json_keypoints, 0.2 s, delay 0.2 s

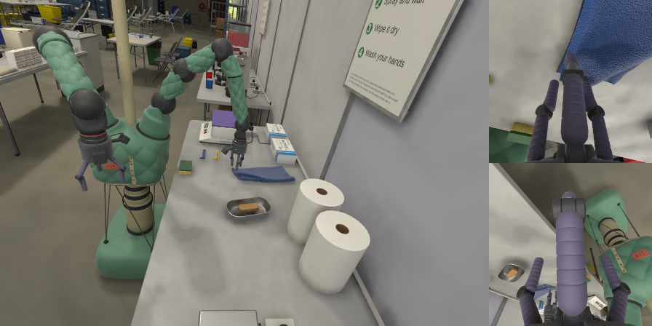R 571 104 261, 0 0 -100, 0 -100 0, 102. L 78 571 43, 0 0 -100, 48 88 0, 41. Camera 1212 427 759, -84 14 -52, 8 99 14
{"right": {"points": [570.9, 103.8, 380.8, 570.7, 164.6, 260.7, 570.8, 42.7, 260.9]}, "left": {"points": [77.7, 570.9, 163.2, 92.2, 597.9, 43.3, 63.2, 544.5, 43.1]}}

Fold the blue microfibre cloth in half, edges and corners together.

{"right": {"points": [570.9, 104.0, 380.7, 570.7, 164.9, 260.6, 570.8, 42.9, 260.7]}, "left": {"points": [79.7, 572.1, 136.7, 94.8, 598.5, 16.7, 64.6, 545.8, 16.7]}}
